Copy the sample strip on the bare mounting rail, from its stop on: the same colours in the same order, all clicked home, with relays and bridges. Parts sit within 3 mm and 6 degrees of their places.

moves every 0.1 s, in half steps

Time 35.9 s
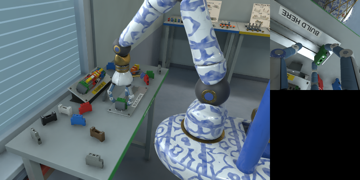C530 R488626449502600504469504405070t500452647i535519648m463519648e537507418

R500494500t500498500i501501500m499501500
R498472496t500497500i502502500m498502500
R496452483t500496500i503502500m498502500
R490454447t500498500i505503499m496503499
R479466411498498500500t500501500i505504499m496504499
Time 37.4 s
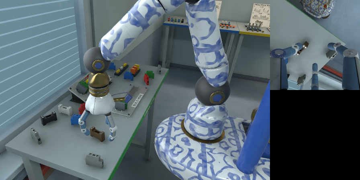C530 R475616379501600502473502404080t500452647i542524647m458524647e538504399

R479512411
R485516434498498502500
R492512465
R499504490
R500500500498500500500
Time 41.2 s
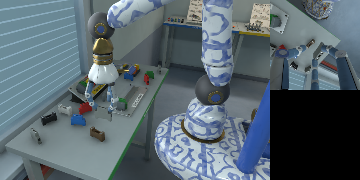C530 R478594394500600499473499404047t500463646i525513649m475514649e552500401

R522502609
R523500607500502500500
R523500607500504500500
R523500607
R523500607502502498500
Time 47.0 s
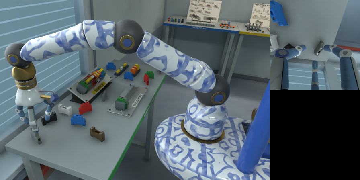C530 R416618392500600500435500424057t500463646i532518647m468518647e495540395

hold
hold
hold
R502512500
R502526498500502500500
R502530498
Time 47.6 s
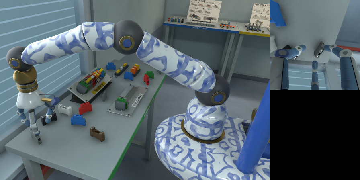C530 R416621392500600500434500425057t500463646i532518647m468518647e495540395

R502526500
R502516500
R500504500
hold
hold
Ri495497500m505497500
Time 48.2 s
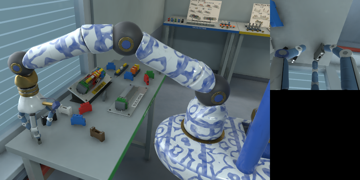C530 R416624392500600500434500425057t500463646i532518647m468518647e494541395

Ri497498501m504498501
Ri497498501m504498501
Ri496498501m504497501
Ri495497500m505497500
Ri495497499m506497499
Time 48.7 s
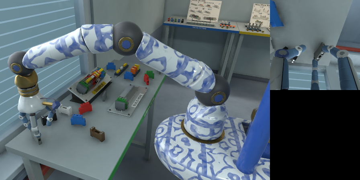C530 R416624392500600500434500425049t500463646i526515648m474515648e494541395

Ri494497499m507497498
hold
Rm506498499
hold
Ri494499499
hold
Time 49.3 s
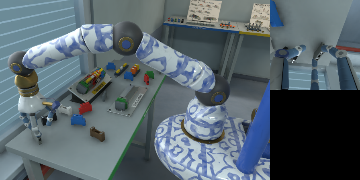C530 R416624392500600500434500425046t500463646i526513648m475513648e494541395

R500496500
R500472500
R500442500
R502412502
R504394504
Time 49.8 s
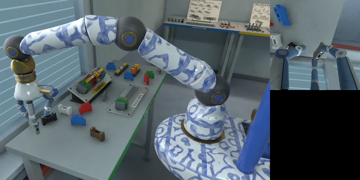C530 R416609393500600500434500425046t500463646i526513648m475513648e497538396

R522400518500496500500
R544418539500494500500
R568452558500490498500e561428517
R585484572500488498500
R591498574500488498500
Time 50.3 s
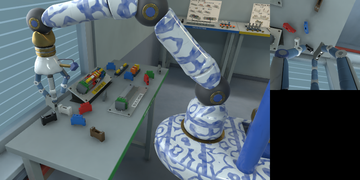C530 R432595407499600500441499419046t500463646i526513648m475513648e511521400

R592498576500488498500
R591498574500486498500
R591500574500486498500
R590500576500488498500
R590498576500488498500
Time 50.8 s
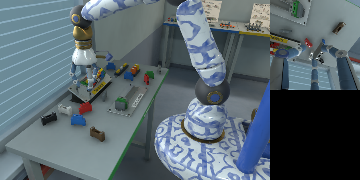C530 R457595428499600500451499413046t500463646i526513648m475513648e530508407

R591498574500486498500
R591500574500486498500
R591500574500488498500
R589502574500488498500
R587512570500488498500
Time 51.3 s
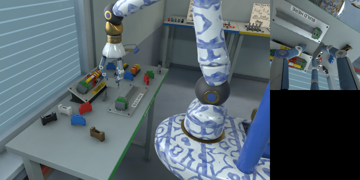C530 R482596448499600499463499407046t500463646i526513648m475513648e545502410

R578530563502488498500
R550564542502492498500
R522594518
R507592507
R504572500
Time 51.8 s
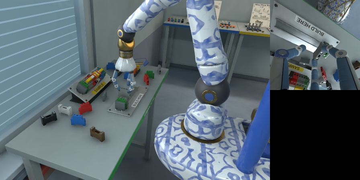C530 R491616457500600500467500405046t500463646i526513648m475513648e542504415

R502540498
hold
hold
hold
R498500500
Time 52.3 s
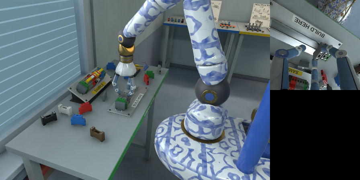C530 R491619456500600500467500406046t500463646i526513648m475513648e540505417

hold
R498502498500498500500
R495504491500496500500
R493506489500496498500
R495508491
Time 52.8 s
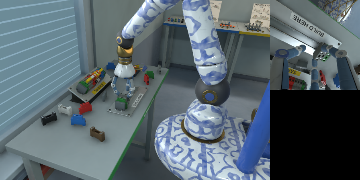C530 R490620455500600500470500405046t500463646i526513648m475513648e539506417

R499510494
R500510496
R500510500
R500510500
R500508500
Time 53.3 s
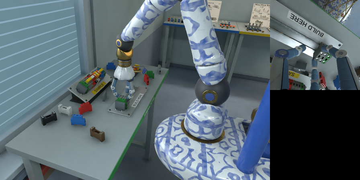C530 R490623454500600500469500405046t500463646i525513648m475512648e537506417

R500506500
R500502500
R500494500
R500492500
R500494500
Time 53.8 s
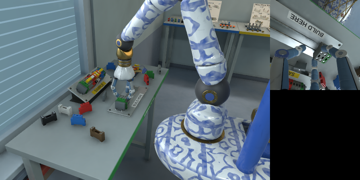C530 R490623454500600500469500405046t500463646i526513648m475512648e537506417

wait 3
R500498500i497500499m503500499
R500500500i499500500m499500500
Rt500499500i501501500
R500496502t500498500i501501500m499501500
R505478511500504500500t500497500i502501500m498502500
R515462526500508500500t500496500i502502500m497502500
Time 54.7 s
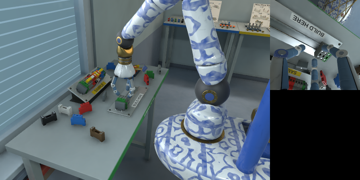C530 R491619456500600500468500405051t500461646i528514649m473514648e539506417

R534466554500518500500i504503499m496503499
R549480584500530500500t500499500i506504498m494505498
R556490597500534500500t500501501i504503499e497508526
R558496599500534500500t500503500i502502499m498502499
R560498597502534500500t500504500i500501500
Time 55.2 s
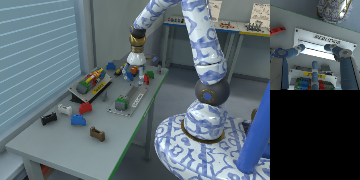C530 R504615480500600500442499418060t500461647i533518647m468518647e540507423

R560500597502534498500
R560500599502534498500t500502500i499500500
R558500599502534500500
R558500597502534500500
R560500597502534500500
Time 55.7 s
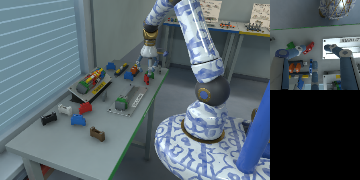C530 R520615507500600500419500442058t500463646i532518647m468518647e538513437

R558500597502534500500
R558500597502534498500
R558500597502534498500e499550566
R558502599502534500500e505558569
R558504599502534500500
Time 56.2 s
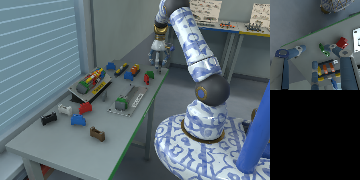C530 R536615535501600499404500471058t500463646i532518647m468518647e539527456

R554506594502532500500
R546512577502528500500
R534518556502520500500
R517512532502510500500
hold
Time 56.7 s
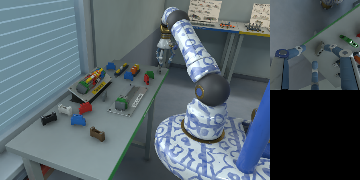C530 R545618551501600499400500490058t500463646i532518647m468518647e545543472

hold
R500500498502500500500
R500500500
R500500500
R498512500
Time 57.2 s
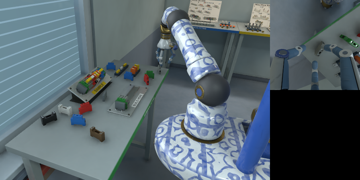C530 R545618551500600500400500490058t500463646i532518647m468518647e545543471

R496522500
R496528500
R498526500
R500516500
hold
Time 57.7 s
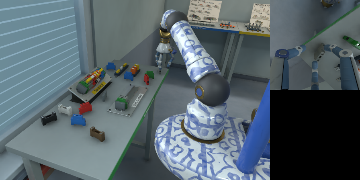C530 R544624551500600500400500490058t500463646i532518647m468518647e544544472

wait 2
Ri496498501m504498501
hold
Ri495498500
Ri494497500m505498501
Ri494497500m505497500
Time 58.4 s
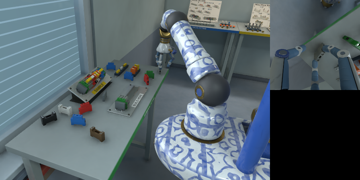C530 R544624551500600500400500490051t500463646i527516648m472516648e544544472

Ri495497500m506497500
Ri494496499m506497499
Ri493496498m507498499
Ri494498499
Rm506499499
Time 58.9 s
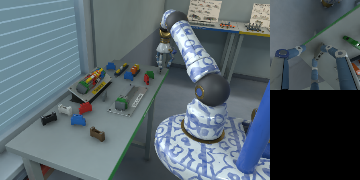C530 R544624551500600500400500490046t500463646i524512648m474513648e544544472

Ri494500499
hold
R500496498
R499472494
R492446485500496500500
R474434459500484502500
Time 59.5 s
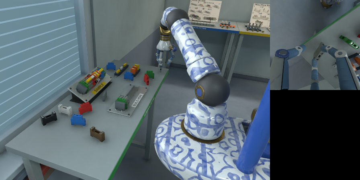C530 R544618549500600500401500489046t500463646i524512648m474513649e544541470

R459438431500474500500
R447456412500468500500e472422423
R442476403498466500500
R441490399498464500500
R441496399498464500500
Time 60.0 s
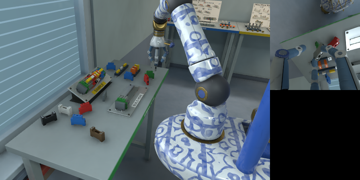C530 R530609526500600501408500460046t500463646i524513648m474513649e539520449

R439498397498464500500
R439498399498462500500
R439498399498462500500
R439500399498464498500
R439500399498464498500
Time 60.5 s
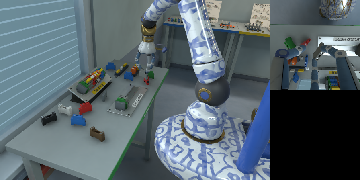C530 R514608497500600502428501431046t500463646i524513648m474513649e541509430

R440500401498464500500
R440502401496464500500
R440506401496464500500
R440516403498464500500
R445526410498468500500
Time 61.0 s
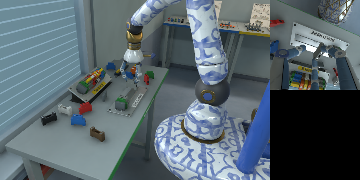C530 R498610469501600501456501410046t500463646i524513648m474513649e543505418

R461540433498476502500
R478548461500486502500
R490532485
R496510496
hold
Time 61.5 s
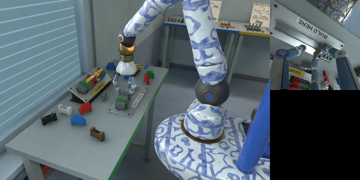C530 R492619459500600501467501406046t500463646i524513648m474513649e539506417

hold
R500502498498500502500
R499506492496500504500
R499508492
R499508494
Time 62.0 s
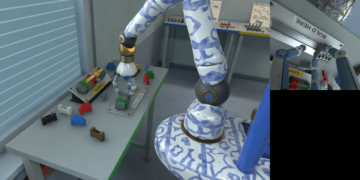C530 R491620458498600499467499406046t500463646i524513648m474513649e540506418

R500510496
R500510498
R500510500
R500510500
R500506500
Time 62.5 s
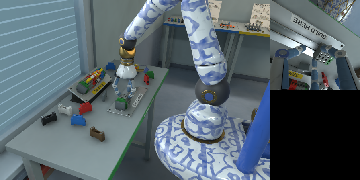C530 R491623457498600499467498406046t500463646i524512648m474513648e538506419

hold
R502498500
R502492500
R502492502
hold
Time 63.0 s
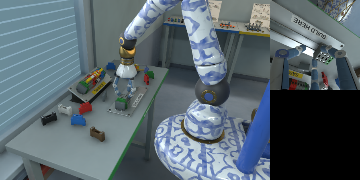C530 R491622457498600499467498406046t500463646i524513649m474514649e539506418

R500496500
hold
R500498500i496499499m505499499
R500500500i499500500m502500500
Rt500499500i501500500m499500500
Rt500498500i501501500m499501500
R500496500500502500500t500497500i501501500m498501500
R494474497500508500500t500497500i502502499m498502499
R487454493500518500500t500495500i505503499m495503499
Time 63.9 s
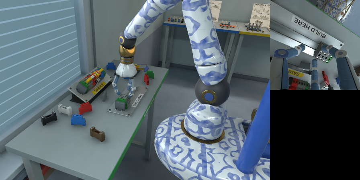C530 R491620457498600499465499406052t500460646i526514649m471515649e540506417

R474460483500540500500t500497500i507505498m494504498
R458476475498560498500t500500501m496503499
R451490473498570498500t500503500i503502499m499502499
R453498473500572500500t500504500e470508481
R453500471500572500500t500504500m501500499
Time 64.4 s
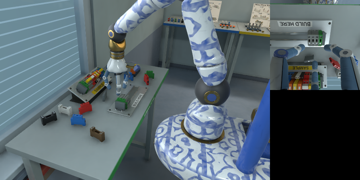C530 R481614451499600499421499439060t500460647i532518647m467519647e536506413

R453500471500572500500t500503500i499500500
R453500473500572500500
R453500473500570500500
R451498473502572502500
R453498473502572502500
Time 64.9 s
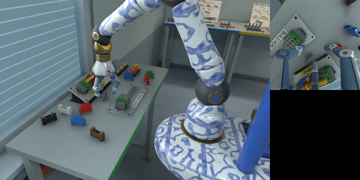C530 R467613443500600500400500504058t500463647i532518647m468518646e528509408

R453500473500570502500
R453500473500572502500
R453502473500572500500
R455506473500568502500
R462518478500556502500
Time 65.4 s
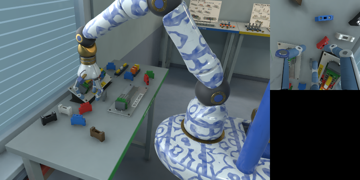C530 R454614434500600500425500566058t500463647i532518647m468518646e519515401

R472526483500542502500
R485518492500522502500
hold
R502500500500500500500
hold
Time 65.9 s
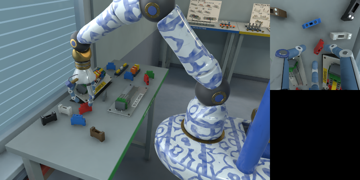C530 R451618432500600500439500579058t500463647i532518647m468518646e515518400

hold
R500506498
R501514494
R501520492
R501522494
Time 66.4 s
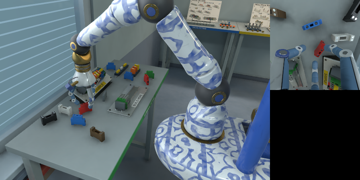C530 R451621431500600500439500579058t500463647i532518647m468518646e514519399

R502522496
R502518498
R500508500
hold
R500500500
hold
Ri495497501m505498501
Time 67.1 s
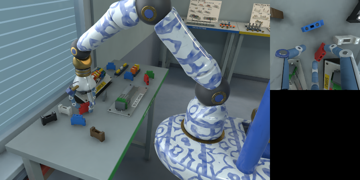C530 R451625430500600500439500579058t500463647i532518647m468518646e512520399

Ri496498501m503498501
Ri496498501m504498501
Ri495497500m504497501
Ri495497500m505497500
Ri494496500m506497500
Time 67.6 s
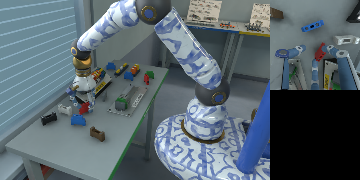C530 R451625430500600500439500579049t500463647i525515648m473515648e512520399

Ri494497499m507497499
Ri493497499
hold
Ri494499499
hold
Ri494500498
hold
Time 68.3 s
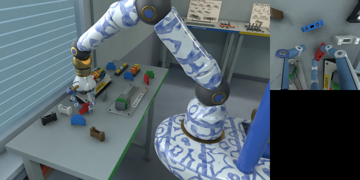C530 R451624430500600500439500579046t500463647i524512649m474513648e512520399

R500496500
R500474500
R500444500
R500416500
R502402502500496500500
